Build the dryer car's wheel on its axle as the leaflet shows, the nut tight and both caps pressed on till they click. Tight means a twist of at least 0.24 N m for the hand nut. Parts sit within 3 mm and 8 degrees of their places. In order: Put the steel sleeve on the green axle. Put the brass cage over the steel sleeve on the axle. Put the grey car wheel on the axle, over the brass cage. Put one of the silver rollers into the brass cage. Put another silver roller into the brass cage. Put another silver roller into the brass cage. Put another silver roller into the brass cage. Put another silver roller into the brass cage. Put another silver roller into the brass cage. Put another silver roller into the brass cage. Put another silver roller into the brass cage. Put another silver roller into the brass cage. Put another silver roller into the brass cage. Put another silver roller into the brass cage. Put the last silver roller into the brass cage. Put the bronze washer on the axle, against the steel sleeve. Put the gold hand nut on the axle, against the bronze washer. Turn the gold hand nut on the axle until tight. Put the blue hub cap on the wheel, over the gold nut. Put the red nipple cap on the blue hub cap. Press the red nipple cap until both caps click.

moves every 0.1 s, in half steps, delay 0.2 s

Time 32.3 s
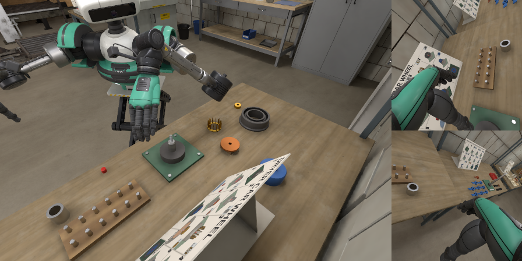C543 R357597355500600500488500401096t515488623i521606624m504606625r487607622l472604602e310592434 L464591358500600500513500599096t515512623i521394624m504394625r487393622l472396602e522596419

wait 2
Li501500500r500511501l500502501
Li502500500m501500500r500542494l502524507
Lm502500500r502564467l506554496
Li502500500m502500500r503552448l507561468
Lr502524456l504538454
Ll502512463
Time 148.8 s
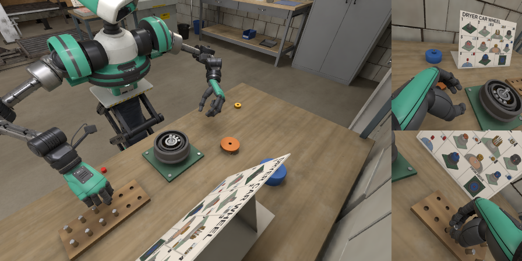C543 R433633326500600500586500449002t515537624i524553625m506556625r490540564l479539557e336595374 L511619409446567449431500572028t515475624i524432625m506432625r490459566l478460560e516611534

R571458596500460500500t501512496r500500497l500500498
R575464601500458500500
R578468606500458500500i499493497m500493496r500500497l500500498
R578468606502460501500e574520479
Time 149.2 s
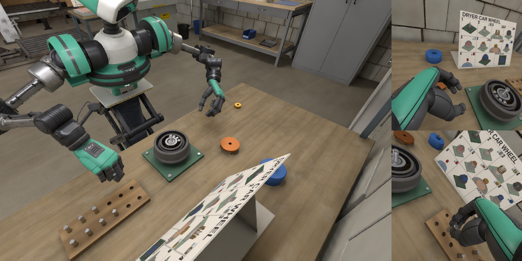C543 R444622341500600500595500468002t515537624i523553626m506556625r490540560l479540554e345599371 L511619409446567449431500572028t515475624i524432625m506432625r490459566l478460560e516611534

R576468606503460499500
R575470603501460498500r500501499l500501498
R572472604500458500500
R568476599500462500500
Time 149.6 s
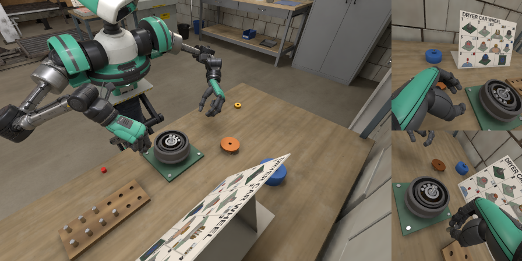C543 R459616363500600500600500497002t515537624i524552625m506556625r491540558l479540553e361603367 L511619409446567449431500572028t515475624i524432625m506432625r490459566l478460560e516611534

R555498580500470500500r499501499l500501499
R539522556501480498500
R520536529503488499500
R507534511r500502499
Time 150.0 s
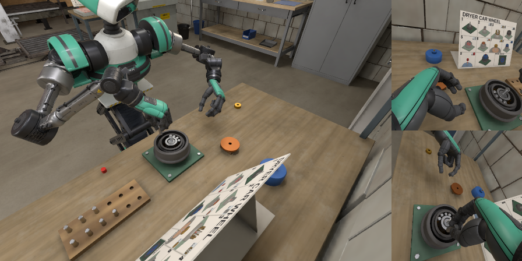C543 R472614382500600499598501522002t515537624i524552625m506556625r490541557l478542551e376605367 L511619409446567449431500572028t515475624i524432625m506432625r490459566l478460560e516611534

R500524500
hold
hold
hold
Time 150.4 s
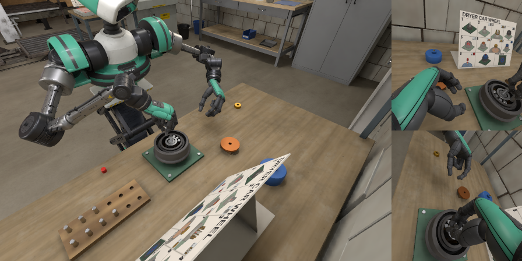C543 R473619383500600501597500524002t515537624i524552625m506556625r490543556l478542551e375607368 L511619409446567449431500572028t515475624i524432625m506432625r490459566l478460560e516611534

hold
R497500501
R497502503
R499502504
R499504502
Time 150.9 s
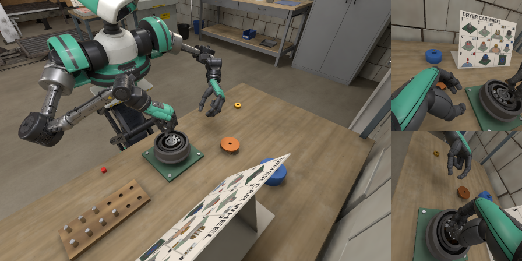C543 R473619383500600501597500524002t515537624i524552625m506556625r490543556l478542550e375607368 L511619409446567449431500572028t515475624i524432625m506432625r490459566l478460560e516611534

R501508503
R499512502
R499516502
R498520499
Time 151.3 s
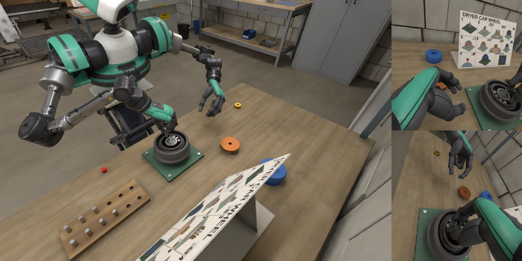C543 R473621384500600501597500524002t515537624i524552625m506556625r490543556l478542550e375608368 L511619409446567449431500572028t515475624i524432625m506432625r490459566l478460560e516611534

R498524499
R499516502
R499506502
hold
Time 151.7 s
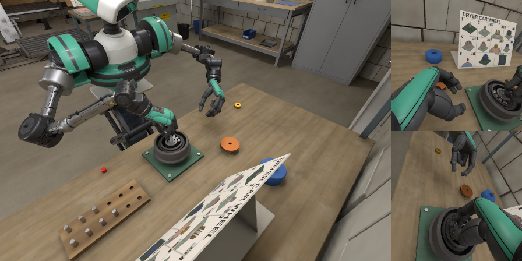C543 R473625384500600501597500524002t515537624i524552625m506556625r490543556l478542550e373610369 L511619409446567449431500572028t515475624i524432625m506432625r490459566l478460560e516611534

hold
Rt500506498i499497499m500496498
Rt500499500i500499500m500499500
R498498499i500501500m500501500
Rt500499500i500502500m500502500
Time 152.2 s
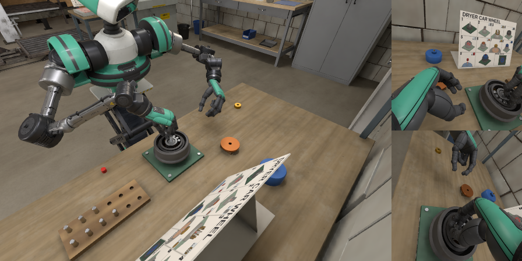C543 R473625384500600501597500524003t515536624i524553625m506556625r490543556l478542550e373610369 L511619409446567449431500572028t515475624i524432625m506432625r490459566l478460560e516611534

Rt500499500i500503500m500503500
R500498500t500497500i500503500m500503500
R500486500t500492500i500512500m500509500r500499504l500499503
R499470497t500491500i500513500m500509500
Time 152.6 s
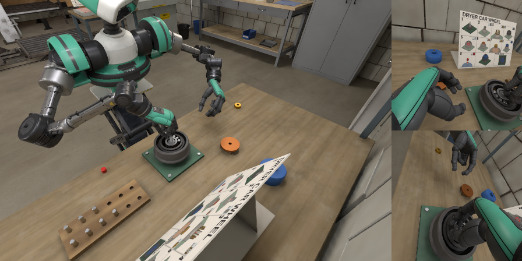C543 R473625384500600501597500524007t515535624i524555625m506559625r490543556l478542550e373610369 L511619409446567449431500572028t515475624i524432625m506432625r490459566l478460560e516611534

R497450491500502500500i499510500r500498507l501498506
R492440479500508500500r500500504l500499503
R476462444500520500500r500501503l501498503
R457496409500532500500r500500502l501499503e443482495
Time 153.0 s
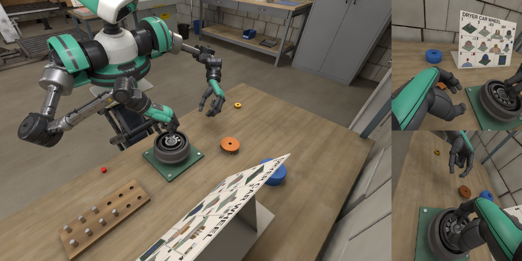C543 R472617382500600500598500522027t515526624i524568625m506568625r490541562l478540556e375606367 L511619409446567449431500572028t515475624i524432625m506432625r490459566l478460560e516611534

R442520385500540500500e422486501
R436524377500542500500l500500502e423486505
R437524373500542500500r500499501e431486508
R438526371497542501500r500499501l500500501
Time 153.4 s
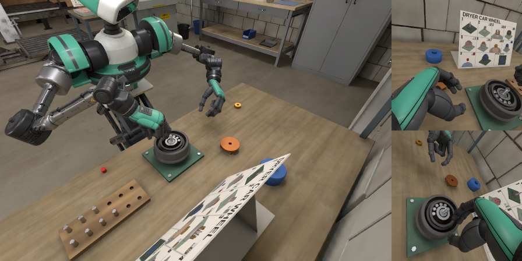C543 R462618361501600501600499497028t515525624i524568625m506568625r490541564l479539559e361603367 L511619409446567449431500572028t515475624i524432625m506432625r490459566l478460560e516611534

R440524372497542501500r500499501
R441522375500542500500r500500501
R442528379500542500500
R443538388497540501500
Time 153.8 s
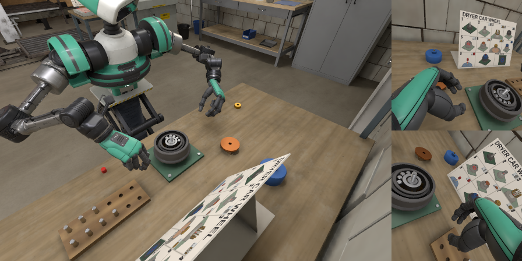C543 R450623335500600501595500468028t515525624i524568625m506568625r490540565l479539560e352601369 L511619409446567449431500572028t515475624i524432625m506432625r490459566l478460560e516611534

R456554419497530501500
R473566452498516499500
R490564480
R496550492
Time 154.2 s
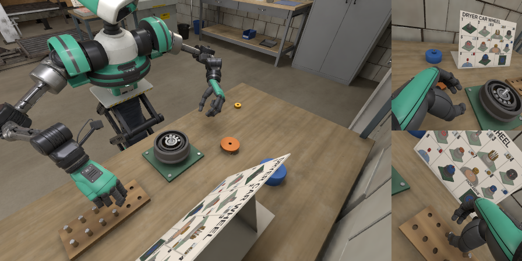C543 R441631318500600501586500449028t515525624i524568625m506568625r490540566l479539560e348602370 L511619409446567449431500572028t515475624i524432625m506432625r490459566l478460560e516611534

R500528500
hold
hold
hold
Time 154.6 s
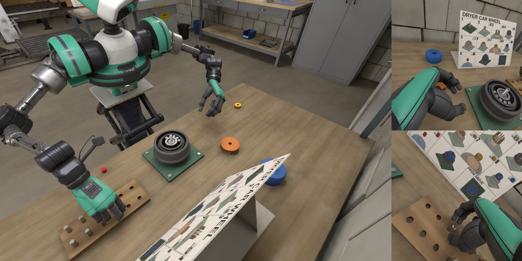C543 R440640316500600500586500449028t515525624i524568625m506568625r490541566l479539560e348603371 L511619409446567449431500572028t515475624i524432625m506432625r490459566l478460560e516611534

Rt500502500i500498500m500497500
Rt500504500i500495500m500495500
hold
Rt500504500i500495500m500495500
Rt500503500i500495500m500495500
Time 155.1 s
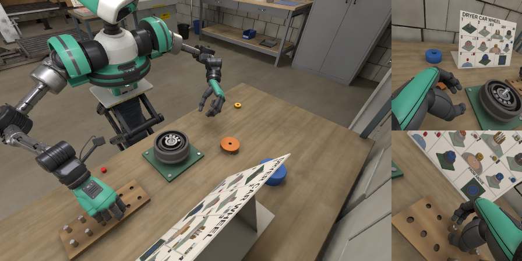C543 R440640316500600500586499449022t515528624i524565625m506565625r490541566l479539560e348603371 L511619409446567449431500572028t515475624i524432625m506432625r490459566l478460560e516611534

Rt500503500i500495500m500495500
Rt500503500i500495500m500495500
Rt500504500i500495500m500495500
Ri500495500m500495500
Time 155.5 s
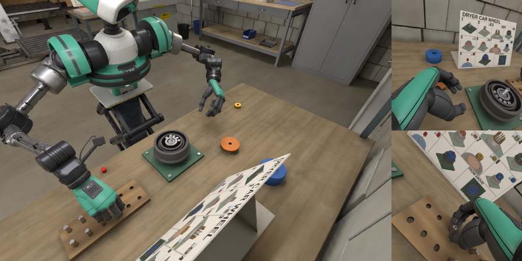C543 R440640316500600500586499449011t515532624i524558625m506558625r490541566l479539560e348603371 L511619409446567449431500572028t515475624i524432625m506432625r490459566l478460560e516611534

Rt500504500i500495500m500495500
Rt500501500i500497500m500499499
Rt501505499i499498499m500498498r500500499l500500499
R500498500t501510497i499497498m500496497r500500497l500500498
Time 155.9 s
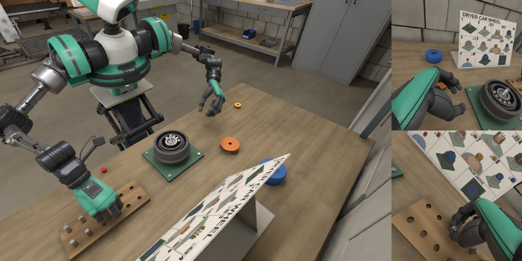C543 R440640316501600500586499449006t515534625i524554626m506555626r490541566l479539560e348603371 L511619409446567449431500572028t515475624i524432625m506432625r490459566l478460560e516611534

R498482499l501500497
R499462502500502500500t501510497i499495498m500494498r500500497
R506438508t500509497r500500497l501501497
R517426520500504500500
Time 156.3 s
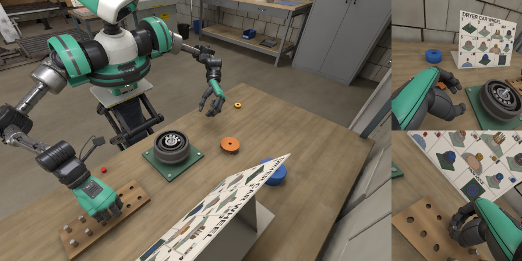C543 R440638316500600500586499449004t515536624i524554625m506555625r490540563l479539557e348603371 L511619409446567449431500572028t515475624i524432625m506432625r490459566l478460560e516611534

R539432550500512500500r500500497l500500498
R561448580502520501500r500500497l500500498e533496487
R573462601501526503500t500511497m499493497l500500498
R576466604499528502500t500512496i499494498r500501497l500501498
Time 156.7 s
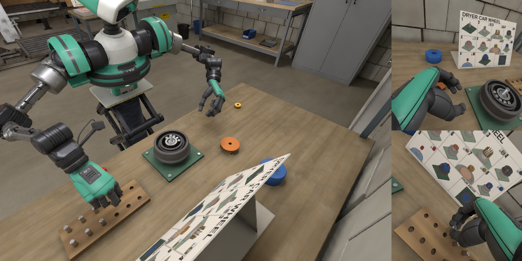C543 R447624325501600500581500442003t515536624i524553625m506555626r490540559l479539554e352601369 L511619409446567449431500572028t515475624i524432625m506432625r490459566l478460560e516611534

R580468607500528500500t501513496m499492496l500501498
R582468605500526500500
R584468606500526500500r499501499l500501499
R583468608500526500500
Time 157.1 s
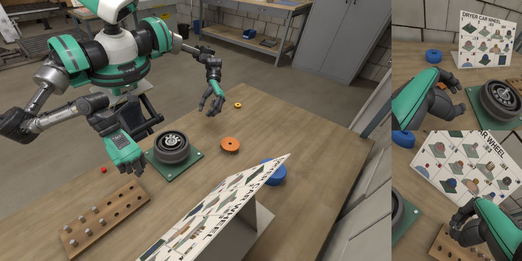C543 R463617347500600500569500427002t515536624i524552625m506554626r491541557l479541552e368603366 L511619409446567449431500572028t515475624i524432625m506432625r490459566l478460560e516611534

R582470607500526500500e624490512
R576474599500526500500e619484521
R561496580500520500500e591492524
R542522559500514500500
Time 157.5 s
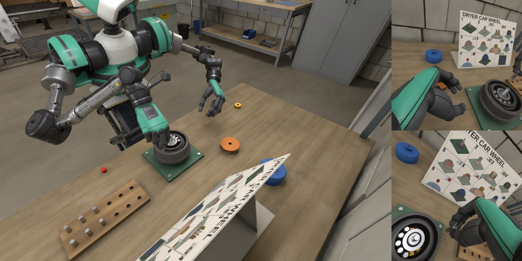C543 R480612367500600500554500416002t515537624i524553625m506554625r490542556l478541551e392602369 L511619409446567449431500572028t515475624i524432625m506432625r490459566l478460560e516611534

R521538532
R509536511t500508497i499497498m500494497r500501499
R502522501
Ri499497499l500501500
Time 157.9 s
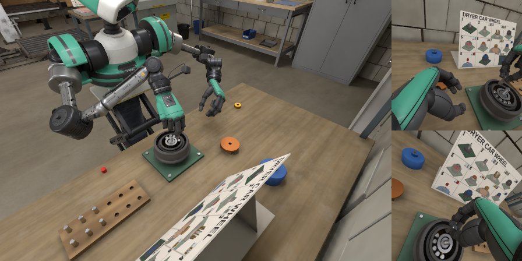C543 R486616376500600499548499412002t515537624i524553625m506554625r490542556l478541551e400604372 L511619409446567449431500572028t515475624i524432625m506432625r490459566l478460560e516611534

hold
hold
R499502502
R497504501
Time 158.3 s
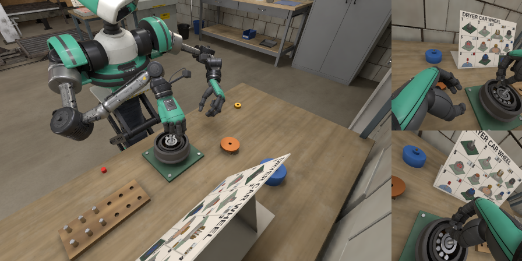C543 R486618376500600500548499413002t515536624i524553625m506554625r490543556l478542551e399605372 L511619409446567449431500572028t515475624i524432625m506432625r490459566l478460560e516611534

R497504501
R499502502
R499504502
R500508500
